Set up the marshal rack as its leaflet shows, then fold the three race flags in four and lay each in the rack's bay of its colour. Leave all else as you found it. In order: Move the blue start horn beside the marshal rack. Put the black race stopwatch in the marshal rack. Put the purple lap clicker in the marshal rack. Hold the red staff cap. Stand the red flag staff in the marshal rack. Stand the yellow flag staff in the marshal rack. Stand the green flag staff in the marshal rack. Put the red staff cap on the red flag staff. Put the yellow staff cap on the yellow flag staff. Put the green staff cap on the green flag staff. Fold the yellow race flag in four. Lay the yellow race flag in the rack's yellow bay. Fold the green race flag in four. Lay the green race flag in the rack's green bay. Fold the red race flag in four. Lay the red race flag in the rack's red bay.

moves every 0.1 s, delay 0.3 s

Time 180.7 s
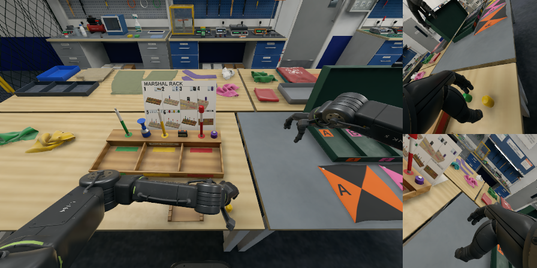C546 R585599352500600500499500600060t512503604i520576605m505575605r491534555l482532550e622547263 L525641304500600499426499433044t513489604i520432606m505432605r492466556l482467550e431599296 E500545

L498510499
hold
hold
L499500499
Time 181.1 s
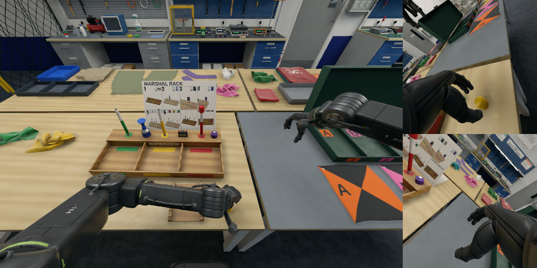C546 R585599352500600500499500600060t512503604i520576605m505575605r491534555l482532550e622547264 L526647303499600500424499435044t513489604i520432606m505432605r492466556l482467550e432601295 E500545

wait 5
L498499499
hold
hold
L498500500
hold
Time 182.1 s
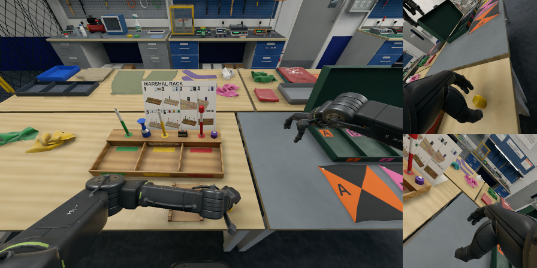C546 R585599352500600500499500600060t512503604i520576605m505575605r491534555l482532550e622547264 L526648303499600500424499435044t513489604i520432606m505432605r492466556l482467550e431602294 E500545

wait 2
L500503499t500498500i500501500m500501500
L500507499t500493500i500503500m500503500r500500499l500500499
L501512500t500498500m500502500l500501500
L501515501501501499500t500497500m500502500
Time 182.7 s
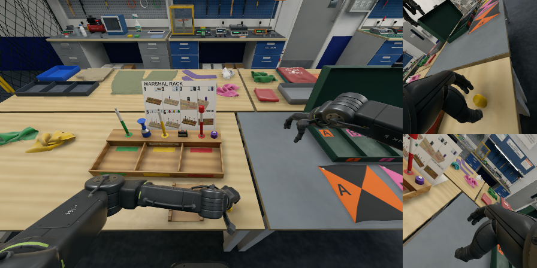C546 R585599352500600500499500600060t512503604i520576605m505575605r491534555l482532550e622547264 L525648304499600500424499435044t513489604i520433606m505432605r492466556l482467550e431602294 E500545

L501515501t500501500
L501513501
Ll500499500
L500504500
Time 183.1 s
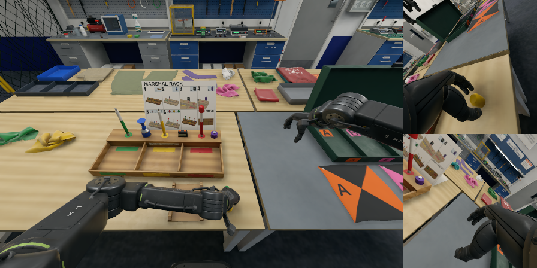C546 R585599352500600500499500600060t512503604i520576605m505575605r491534555l482532550e622547264 L526653304500600500424500435037t513485604i520435606m505435605r492466555l482468550e432603293 E500545

hold
hold
hold
Lt500497500i500503500m500503500
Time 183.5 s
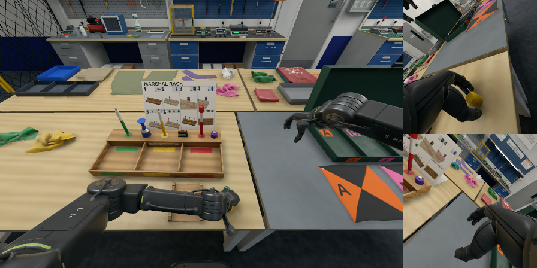C546 R585599352500600500499500600060t512503604i520576605m505575605r491534555l482532550e622547264 L526655304500600500424500435038t513486604i520435606m505435605r492466555l482467550e432604292 E500545

Lt500495500i500506500m500505500
Li500506500m500505500
Lt500496500i500506500m500505500
Lt500496500i500506500m500505500
Lt500496500i500506500m500505500
Lt500496500i500506500m500505500
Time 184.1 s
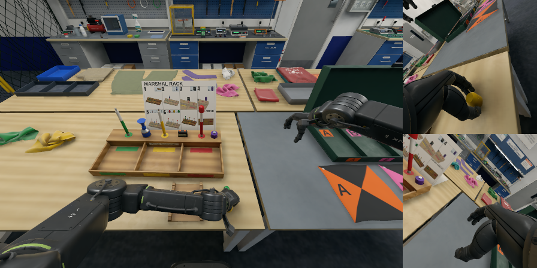C546 R585599352500600500499500600060t512503604i520576605m505575605r491534555l482532550e622547264 L526655304500600500424500435027t513481604i520442606m505441605r492466555l482467550e432604292 E500545

Lt500501500i500502500m500505500
Lt500501500i500501499m500505500
Lm500505500
Lm500505500
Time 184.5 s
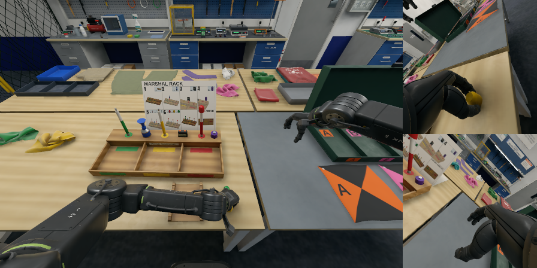C546 R585599352500600500499500600060t512503604i520576605m505575605r491534555l482532550e622547264 L526655304500600500424500435020t513479605i520446606m505446605r492466555l482467550e432604292 E500545

Lt500495499i500503499m500501499
Lt500490498i499505499m500502498r500500499l500500498
Lr500500497
Lt501490498m500503498l501500498
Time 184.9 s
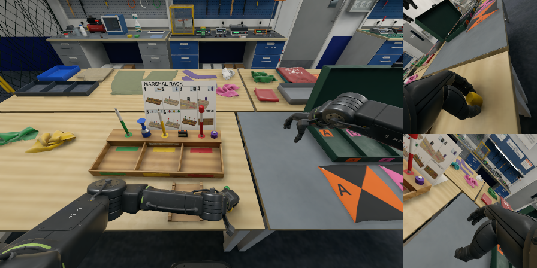C546 R585599352500600500499500600060t512503604i520576605m505575605r491534555l482532550e622547264 L526655304500600500424500435020t513481605i520447605m505450606r492466555l482467550e432604292 E500545

Lt501489498i499505499m500504499l501499498
Li499506498m500505498r500500498
Lr500500498l500500498
Lr500500498l500500498
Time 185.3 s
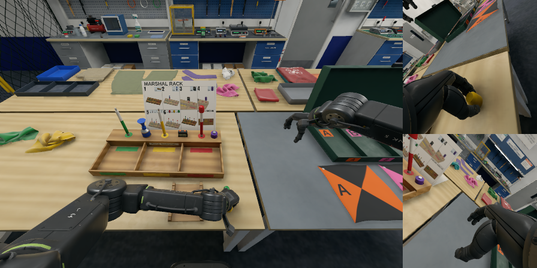C546 R585599352500600500499500600060t512503604i520576605m505575605r491534555l482532550e622547264 L526655304500600500424500435018t512479604i520447605m505449605r492466553l482467548e432604292 E500545

Lr500500498
hold
Lr500500498l500500498
L499494498
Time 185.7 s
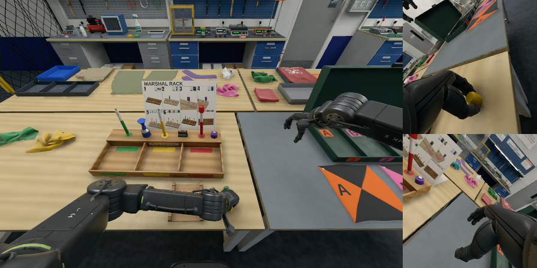C546 R585599352500600500499500600060t512503604i520576605m505575605r491534555l482532550e622547264 L526655304500600500424500435018t512479605i520448605m505450605r492466550l482466545e432604292 E500545

L498483498e499492507
L497470499500499500500r499499499l500499499e499487511
L497458500500497500500
L494452504500495500500
L488452511500493500500t502487497i499506498r500499499e494474518
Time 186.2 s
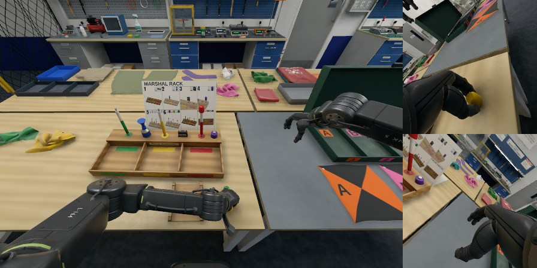C546 R585599352500600500499500600060t512503604i520576605m505575605r491534555l482532550e622547264 L526652304500600500424500435018t512479605i520448605m505450605r492466548l482466544e431602294 E500545

L481456521500491500500t502486496i499507498m500505498e488460524
L474460531500490500500t502484496i499508498m500506498r500499499e482445528
L468463539499489501500e476441524
L464466543499489501500t501485496e471449515
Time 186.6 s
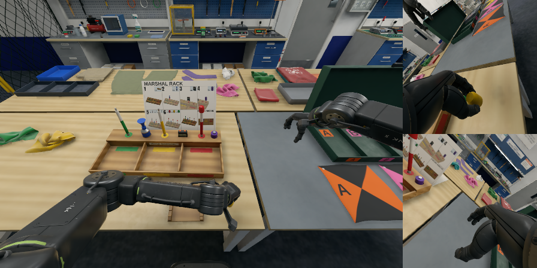C546 R585599352500600500499500600060t512503604i520576605m505575605r491534555l482532550e622547264 L524638306500600500427501431017t512479605i520447605m505450605r491465547l482465543e430595299 E500545

L461468545499489500500t501488497e469462505
L460469545500489500500t501490498i499507498m499505498e470469500
L460469545500489500500
L461469543500488500500m499504498
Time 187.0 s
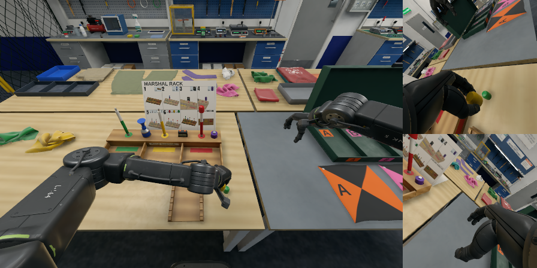C546 R585599352500600500499500600060t512503604i520576605m505575605r491534555l482532550e622547263 L514627318500600500436500423017t513478605i520447606m506450605r492464547l482465543e421579305 E500545

L461468541500488500500t501489497i499506498m500504498
L460467539500487500500
L458466538501488501500
L457466537501487501500
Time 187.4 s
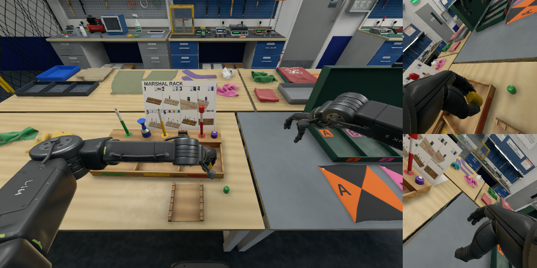C546 R585599352500600500499500600060t512503604i520576605m505575605r491534555l482532550e622547263 L502617333500600499446500416017t513479605i520447605m505450605r492464547l482465543e412571303 E500545

L455466536501488500500
L454468536500487500500
L453470537500488500500e484481492
L454473539500487500500
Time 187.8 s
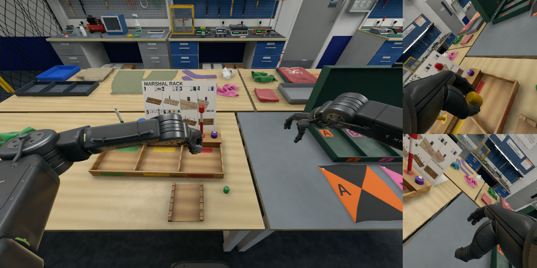C546 R585599352500600500499500600060t512503604i520576605m505575605r491534555l482532550e622547263 L489607345500600500458500409017t513478604i520447605m505450605r492464547l482465543e405564301 E500545

L454474539501487500500t501487497i498508498m500505498
L455477539501487500500t502486496i498508497
L456480539500488501500t502485496i498509497m500506498
L458482542500488501500
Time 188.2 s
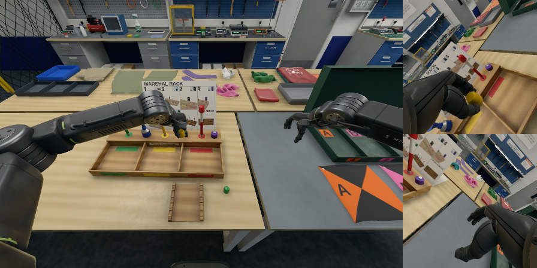C546 R585599352500600500499500600060t512503604i520576605m505575605r491534555l482532550e622547263 L475598358500600499471499404017t513478604i520447605m505450605r492464547l482465543e400559298 E500545

L461486545500488500500
L463492548501488500500t501485496
L467499550501488500500
L470505553501488501500e527497517
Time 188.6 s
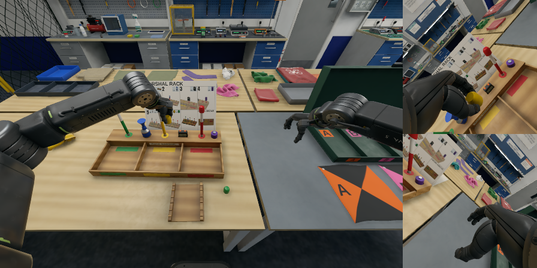C546 R585599352500600500499500600060t512503604i520576605m505575605r491534555l482532550e622547263 L461591371500600499484499401017t513478604i520447605m506450605r492464547l482465543e400557299 E500545

L476509548501490501500
L484511536
L492510522
L497508510502498500500
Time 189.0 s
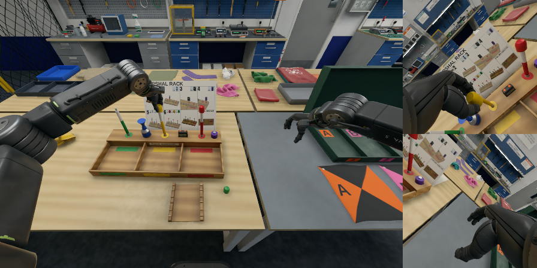C546 R585599352500600500499500600060t512503604i520576605m505575605r491534555l482532550e622547263 L451591387500600498497498400017t513478604i520447605m506450605r492464547l482465543e407555303 E500545

L500506504
Lt500490497i499507498m499503498
hold
hold
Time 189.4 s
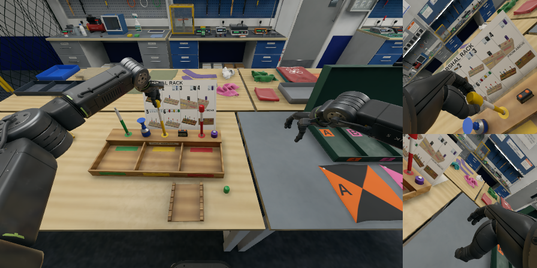C546 R585598352500600500499500600060t512503604i520576605m505575605r491534555l482532550e622547263 L448593395500600499501499400017t513478604i520447605m506450605r492464547l482465543e411556305 E500545

Lt501490498m500503499
hold
hold
hold
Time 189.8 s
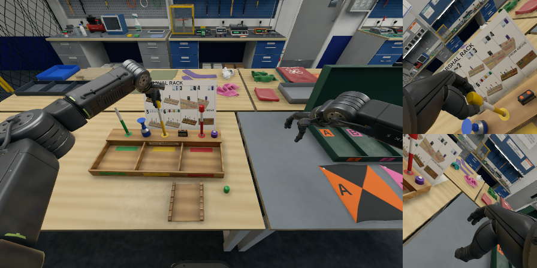C546 R585598352500600500499500600060t512503604i520576605m505575605r491534555l482532550e622547263 L448594396500600500502500400017t512479604i520447605m505450605r492464547l482465543e412556305 E500545

hold
L499500499501500498500
L498500499501500497500
L498501499502500496500
L498501499
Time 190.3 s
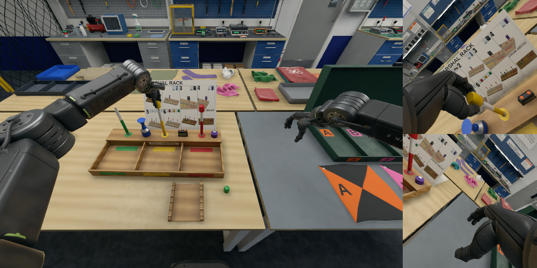C546 R585598352500600500499500600060t512503604i520576605m505575605r491534555l482532550e622547263 L448594396500600500502500400017t512479604i520447605m505450605r492464547l482465543e411556305 E500545

L499502499
L499502499
L500503498
L500503498
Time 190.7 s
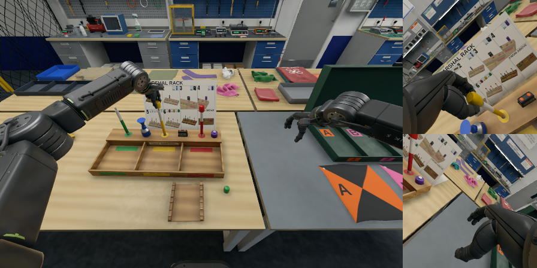C546 R585598352500600500499500600060t512503604i520576605m505575605r491534555l482532550e622547263 L448594396504600501502501400017t512479604i520447605m505450605r492464547l482465543e410557304 E500545

L500504497
L499504498
L498504498
L498504499t502489498
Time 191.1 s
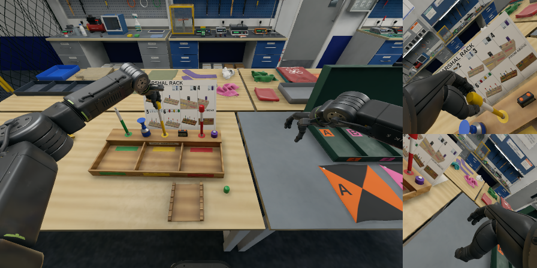C546 R585598352500600500499500600060t512503604i520576605m505575605r491534555l482532550e622547263 L448595396504600502502502400017t512479604i520447605m505450605r492464547l482465543e410557304 E500545

L499499499t502487497i499508498m500504499
Lt502486497
Li499508497
hold
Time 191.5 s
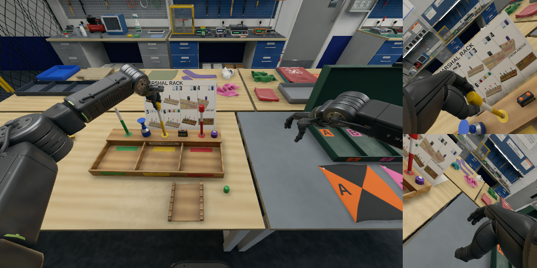C546 R585598352500600500499500600060t512503604i520576605m505575605r491534555l482532550e622547263 L448596396504600502502502400017t513479604i520447605m505450605r492464547l482465543e410558305 E500545

Lm500504498
hold
Lt501490498i499507498m500503499
L499499498
